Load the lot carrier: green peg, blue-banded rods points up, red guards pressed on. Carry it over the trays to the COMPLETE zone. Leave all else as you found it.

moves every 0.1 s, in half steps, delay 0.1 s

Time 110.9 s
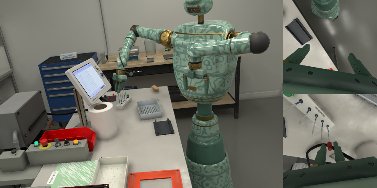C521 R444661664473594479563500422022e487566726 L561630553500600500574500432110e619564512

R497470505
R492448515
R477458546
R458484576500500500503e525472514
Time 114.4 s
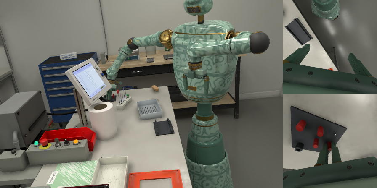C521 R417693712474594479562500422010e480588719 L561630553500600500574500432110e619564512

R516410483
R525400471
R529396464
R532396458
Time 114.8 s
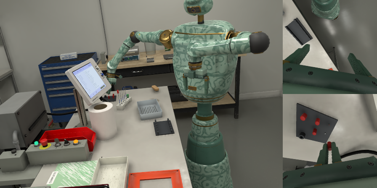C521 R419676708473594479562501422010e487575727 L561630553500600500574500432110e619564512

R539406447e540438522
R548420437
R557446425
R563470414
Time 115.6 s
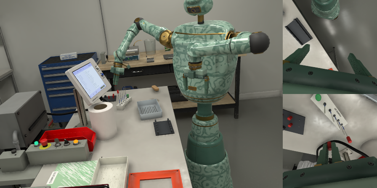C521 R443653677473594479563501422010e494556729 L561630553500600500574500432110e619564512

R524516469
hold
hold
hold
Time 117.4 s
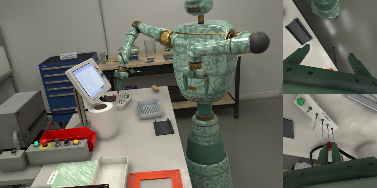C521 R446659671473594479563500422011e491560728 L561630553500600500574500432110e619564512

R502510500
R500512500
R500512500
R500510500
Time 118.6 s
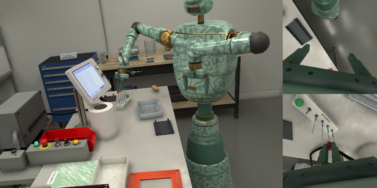C521 R447661671473594479563500422011e490561728 L561630553500600500574500432110e619564512

R500490500
hold
hold
hold
R500504500
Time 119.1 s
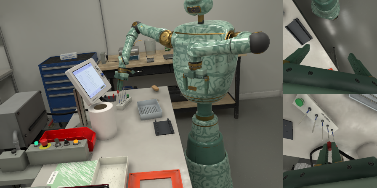C521 R447660671473594479563500422011e491561728 L561630553500600500574500432110e619564512

R500508500500500500511
hold
hold
hold
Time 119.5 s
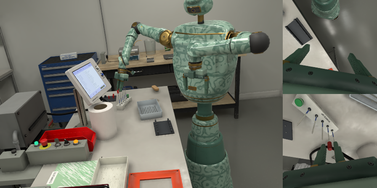C521 R446661671473594479563500422022e490561728 L561630553500600500574500432110e619564512

R501496502
R499472506
R494448515
R481456547e530460511
R467484581500500500503e526474510
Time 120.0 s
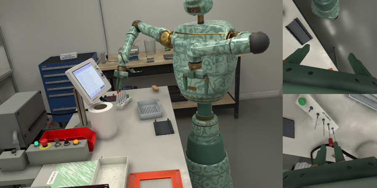C521 R446655673473594479563500422022e494555729 L561630553500600500574500432110e619564512

R459512597e516496510
R458530599
R462546592
R466558584500500500500
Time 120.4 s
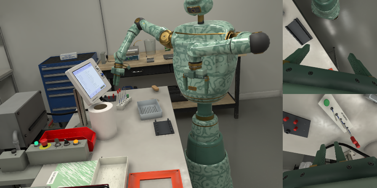C521 R437658693473594479562500422025e496557732 L561630553500600500574500432110e619564512

R466564583
R466566583
R466566583500498500500
R468566577
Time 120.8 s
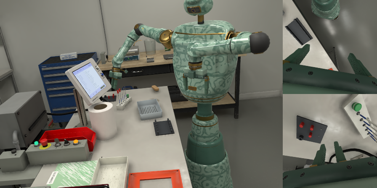C521 R430670709473594479562500422025e494567733 L561630553500600500574500432110e619564512

R475564554
R487556530
R495534513
R499512504
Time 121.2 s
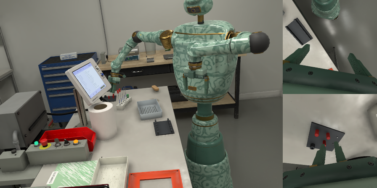C521 R425683721474594478563499422025e489579729 L561630553500600500574500432110e619564512

hold
hold
hold
Re507504506 Le498500500
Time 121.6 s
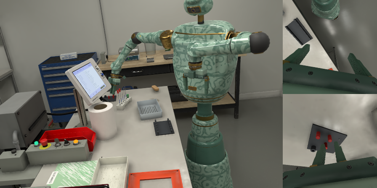C521 R425685721474594479562500422025e488580728 L561630553500600500574500432110e619564512

hold
Re514512511 Le500498500
Re518516512
R500498500e520518513
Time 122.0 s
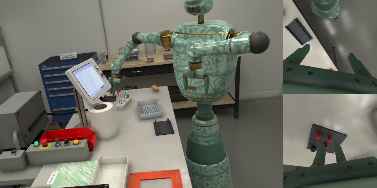C521 R425685721474594479563500422025e490581730 L561630553500600500574500432110e619564512

Re518516512
Re520522513
Re522524513
Re525528514
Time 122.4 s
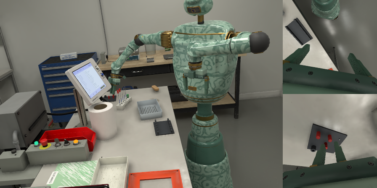C521 R425685721474594479563500422025e494585733 L561630553500600500574500432110e619564512

R501500502e526530512
Re526536510
R502500500e529540509
Re531546507
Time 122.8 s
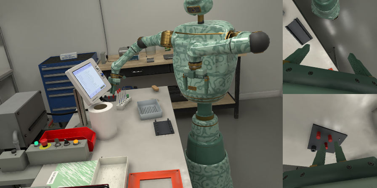C521 R425685721473594479563500422025e500594736 L561630553500600500574500432110e619564512

Re526548504
Re529554499
Re526558494
R500500498e526560487
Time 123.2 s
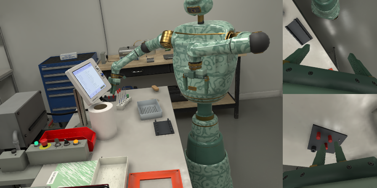C521 R425685721473594479563500422025e505602736 L561630553500600500574500432110e619564512

Re521560482
Re518560477
R502502499e515558473
R505516497e507542477
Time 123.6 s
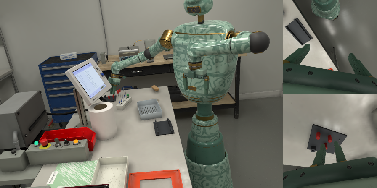C521 R425685721473594479562500422025e509615733 L561630553500600500574500432110e619564512

R505530497e502524484
R504536499e497518487
R502530500
R500518500
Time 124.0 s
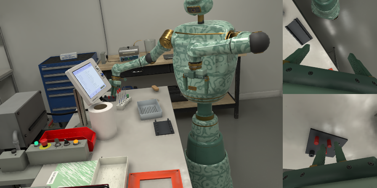C521 R426690721473594479562500422025e510621728 L561630553500600500574500432110e619564512

R500506500500500500500
hold
R500498500500500500475
hold
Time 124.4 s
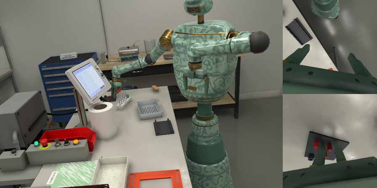C521 R426693721473594479562500422025e510622727 L561630553500600500574500432110e619564512

hold
hold
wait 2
R503468497
R506436493
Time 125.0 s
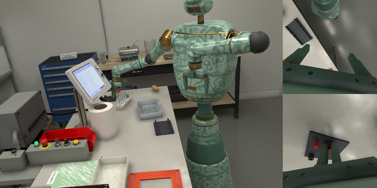C521 R426692721473594479562500422010e511621729 L561630553500600500574500432110e619564512

R511410480e519466533
R518400467e521464534
R522396460e519462531
R525398456500498498500e514460528
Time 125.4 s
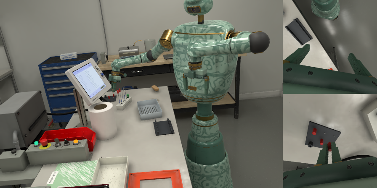C521 R428676717473594479562501422010e514616734 L561630553500600500574500432110e619564512

R529406445e511464523
R536420432e510468519
R544444418e507478512
R550468407e504486507
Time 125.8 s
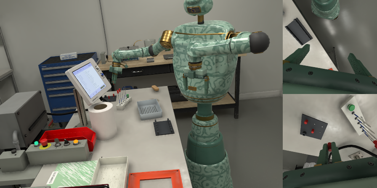C521 R434656706473594480563501422010e517608739 L561630553500600500574500432110e619564512

R554488402e499490504
R554500402e492492500
R546514418e488496497
R535520438e489502495
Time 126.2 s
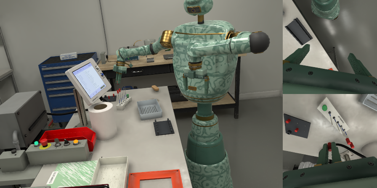C521 R445652686473594480563501422010e517606740 L561630553500600500574500432110e619564512

R518516465
R507504487
hold
hold
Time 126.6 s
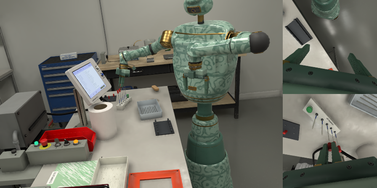C521 R449655677474594479563500422011e515606739 L561630553500600500574500432110e619564512

hold
R501504502
R503506503
R503508503
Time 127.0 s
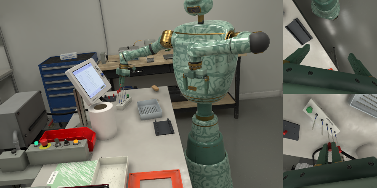C521 R450656678474594479563500422011e516606739 L561630553500600500574500432110e619564512

R501510502
R502512500
R502512500
R500510500
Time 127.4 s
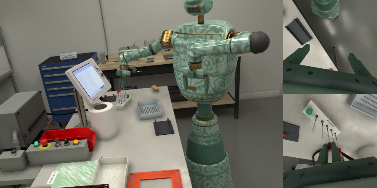C521 R450659678474594479563500422011e517607739 L561630553500600500574500432110e619564512

R500510500
R500510500
R500510500e503510497
R500510500
